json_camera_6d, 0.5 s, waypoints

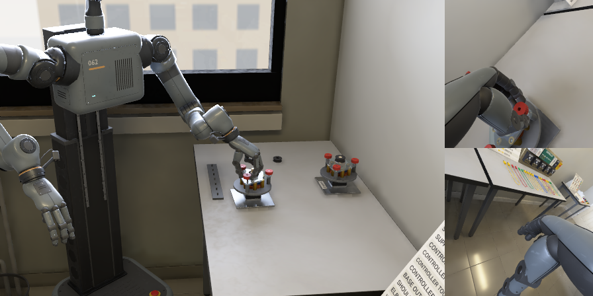R -440 210 1316, -1 92 40, 71 29 -64, 96, tips 17 -13 122, 29 106 123, 6 107 125, -18 107 121. L 85 91 1688, 1 92 39, -99 -6 16, 21, tips 16 -27 123, 25 -63 125, 6 -64 124, -13 -42 58. Base. Camera 883, 1 -92 -40
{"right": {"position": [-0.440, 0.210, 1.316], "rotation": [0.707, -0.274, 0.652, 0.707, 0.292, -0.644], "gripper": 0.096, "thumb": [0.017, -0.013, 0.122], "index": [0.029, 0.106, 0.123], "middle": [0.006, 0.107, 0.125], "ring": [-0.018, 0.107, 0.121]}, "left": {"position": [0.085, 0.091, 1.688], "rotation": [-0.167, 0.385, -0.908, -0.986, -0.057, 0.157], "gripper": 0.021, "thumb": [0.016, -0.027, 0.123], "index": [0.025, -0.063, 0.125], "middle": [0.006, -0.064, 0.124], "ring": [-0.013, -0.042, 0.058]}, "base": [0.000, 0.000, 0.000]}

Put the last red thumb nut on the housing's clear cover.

{"right": {"position": [-0.441, 0.210, 1.316], "rotation": [0.707, -0.273, 0.653, 0.707, 0.297, -0.642], "gripper": 0.096, "thumb": [0.017, -0.013, 0.122], "index": [0.029, 0.106, 0.123], "middle": [0.006, 0.107, 0.125], "ring": [-0.018, 0.107, 0.121]}, "left": {"position": [0.085, 0.097, 1.690], "rotation": [-0.168, 0.378, -0.911, -0.986, -0.045, 0.163], "gripper": 0.006, "thumb": [0.017, -0.033, 0.122], "index": [0.025, -0.058, 0.124], "middle": [0.006, -0.062, 0.125], "ring": [-0.013, -0.042, 0.058]}, "base": [0.000, 0.000, -0.001]}
